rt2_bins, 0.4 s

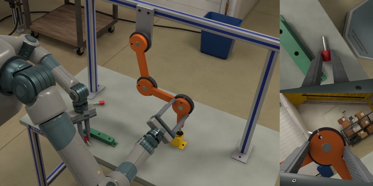R 620 -541 228, 97 -15 20, 2 -77 -64, 83. L 410 -160 17, -6 -13 -99, -90 44 0, 21. Camera -594 -971 1299, 70 37 -61, 49 -87 4

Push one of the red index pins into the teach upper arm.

0 128 130 127 143 128 129 119 135 124 166 128 133 148 255
